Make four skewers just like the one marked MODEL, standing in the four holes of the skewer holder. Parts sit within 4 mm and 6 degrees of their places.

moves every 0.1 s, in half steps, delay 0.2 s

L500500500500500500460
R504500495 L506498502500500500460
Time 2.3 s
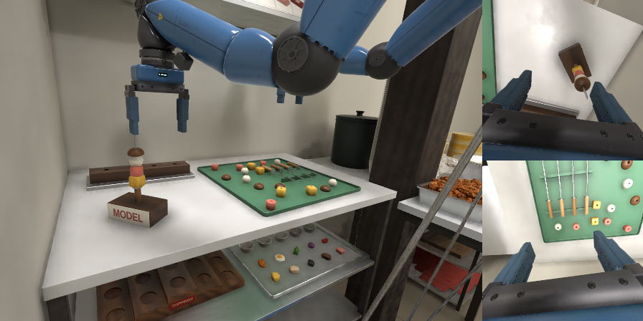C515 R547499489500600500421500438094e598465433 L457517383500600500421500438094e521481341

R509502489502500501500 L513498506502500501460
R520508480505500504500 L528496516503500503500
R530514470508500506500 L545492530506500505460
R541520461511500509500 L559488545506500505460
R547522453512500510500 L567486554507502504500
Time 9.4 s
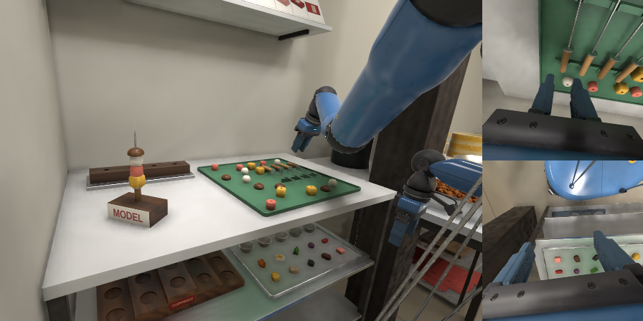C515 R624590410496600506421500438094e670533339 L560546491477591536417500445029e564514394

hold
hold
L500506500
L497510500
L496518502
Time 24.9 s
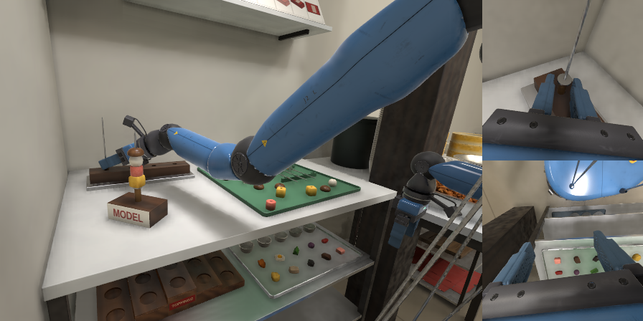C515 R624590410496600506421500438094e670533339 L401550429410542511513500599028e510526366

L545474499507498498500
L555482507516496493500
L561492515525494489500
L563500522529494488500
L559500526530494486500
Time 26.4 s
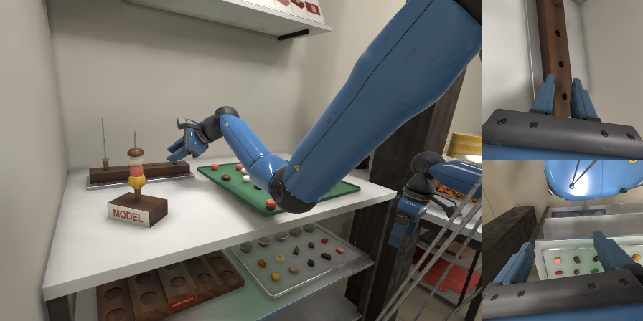C515 R624590410496600506421500438094e670533339 L449546446425559529480437575028e530537363

L559500526525486479500
L560500525524486478500
L562498526524486478500
L563498527522484477500
L566500527522484477500
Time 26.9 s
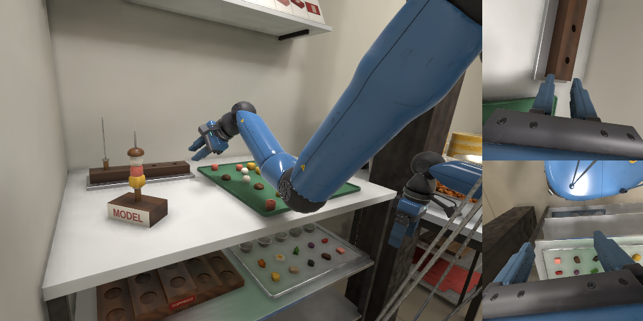C515 R624590410496600506421500438094e670533339 L466546453433566534457428555028e535537365

L567500525522484477500
L566500524521482476500
L564500523518482476500
L563500524518482476500
L563498524518480476500
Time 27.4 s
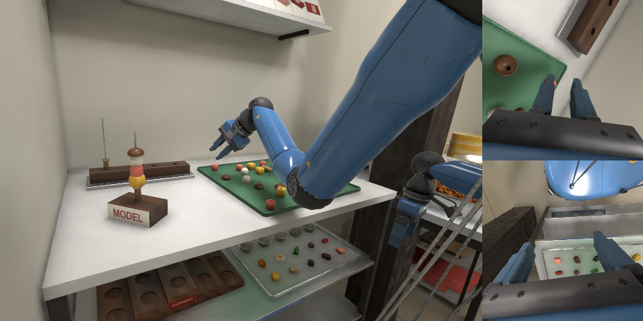C515 R624590410495600506421500438094e670533339 L484546460442572538434431531028e539536368

L565498526516480474500
L565498526516480474500
L565500526515480476500
L565502526512480476500
L565502526512478476500
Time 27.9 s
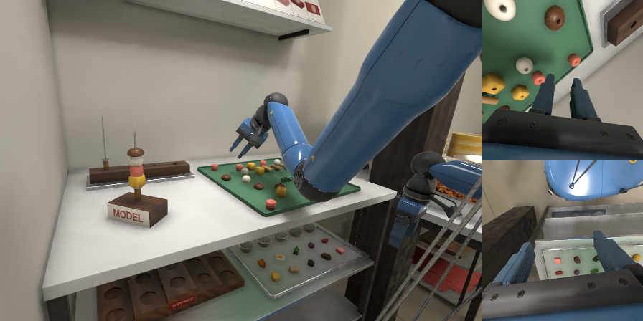C515 R624590410496600506421500438094e670533339 L502545467452578540416446506028e544534373

L565500526513478475500
L567500525511478475500
L567500525509476476500
L569500527509476476500
L573500528508476475500
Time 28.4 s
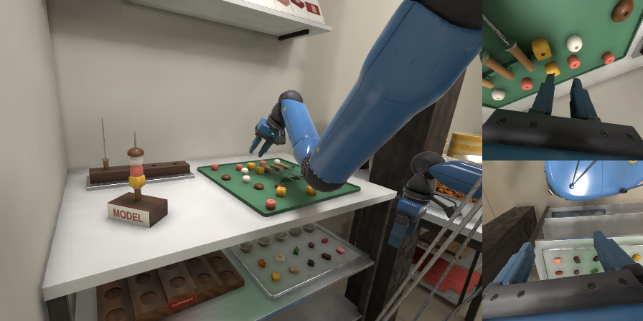C515 R624590410496600506421500438094e670533339 L520546475462584539408467481028e549530379

L572498526508474475500
L569500527507474477500
L571502528507474477500
L569504527505474478500
L557522519503478481500
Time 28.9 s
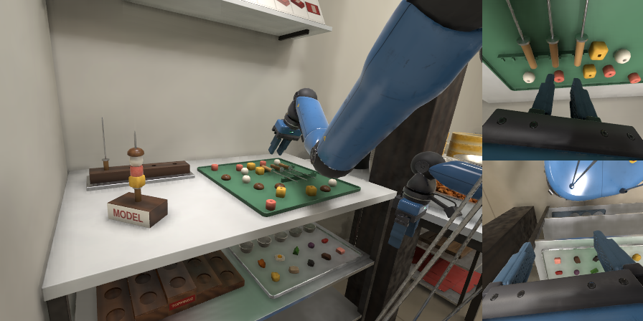C515 R624590410496600506421500438094e670533339 L540546482472588537410490457028e555523386

L545540515502484486500
L524546509502492491500
L507544504
L498542499
L498534499500500500500
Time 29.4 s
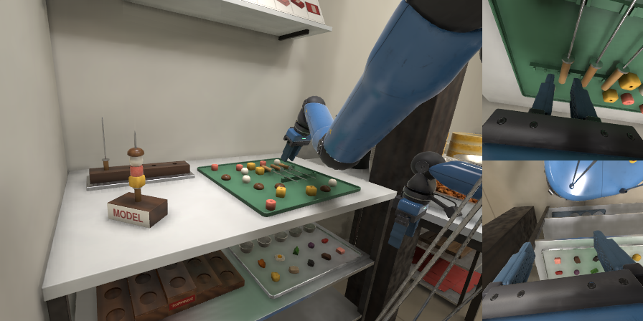C515 R624590410495600506421500438094e670533339 L549556486477591536416500446028e559521388

L500524500
L501516498
L500508500
hold
hold
